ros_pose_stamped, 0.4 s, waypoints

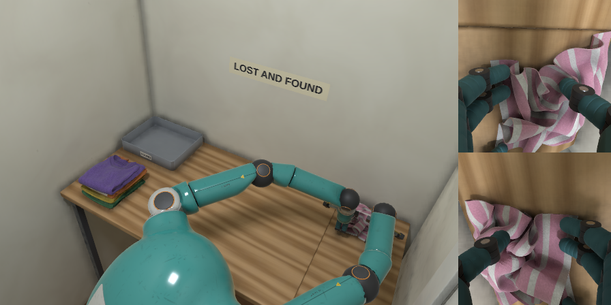R 783 -82 837, 43 18 -88, -82 -33 -47, 49, tips 0 -34 145, 12 33 147, -12 33 147. L 729 25 836, 42 20 -88, 75 46 47, 49, tips 0 34 146, 12 -32 147, -12 -32 147. Base. Camera -150 -510 1885, 41 66 -63, 86 -51 4
right_pose: {position: {x: 0.7833, y: -0.0823, z: 0.8371}, orientation: {x: -0.806, y: 0.541, z: -0.134, w: 0.200}}
right_gripper: {position: 0.0491}
right_thumb: {thumb_x: 0.0000, thumb_y: -0.0336, thumb_z: 0.1454}
right_index: {index_x: 0.0115, index_y: 0.0326, index_z: 0.1470}
right_middle: {middle_x: -0.0115, middle_y: 0.0326, middle_z: 0.1469}
left_pose: {position: {x: 0.7290, y: 0.0252, z: 0.8360}, orientation: {x: 0.479, y: 0.844, z: 0.199, w: 0.139}}
left_gripper: {position: 0.0488}
left_thumb: {thumb_x: 0.0000, thumb_y: 0.0336, thumb_z: 0.1456}
left_index: {index_x: 0.0115, index_y: -0.0321, index_z: 0.1472}
left_middle: {middle_x: -0.0115, middle_y: -0.0324, middle_z: 0.1471}
base: {forward: 0.0000, left: 0.0000, turn_left: 0.000}

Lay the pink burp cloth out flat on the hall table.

right_pose: {position: {x: 0.7844, y: -0.0815, z: 0.8352}, orientation: {x: -0.806, y: 0.541, z: -0.134, w: 0.200}}
right_gripper: {position: 0.0492}
right_thumb: {thumb_x: 0.0000, thumb_y: -0.0334, thumb_z: 0.1455}
right_index: {index_x: 0.0115, index_y: 0.0324, index_z: 0.1466}
right_middle: {middle_x: -0.0115, middle_y: 0.0325, middle_z: 0.1470}
left_pose: {position: {x: 0.7301, y: 0.0254, z: 0.8354}, orientation: {x: 0.479, y: 0.844, z: 0.200, w: 0.139}}
left_gripper: {position: 0.0489}
left_thumb: {thumb_x: 0.0000, thumb_y: 0.0335, thumb_z: 0.1457}
left_index: {index_x: 0.0115, index_y: -0.0324, index_z: 0.1472}
left_middle: {middle_x: -0.0115, middle_y: -0.0327, middle_z: 0.1471}
base: {forward: 0.0000, left: 0.0001, turn_left: 0.000}
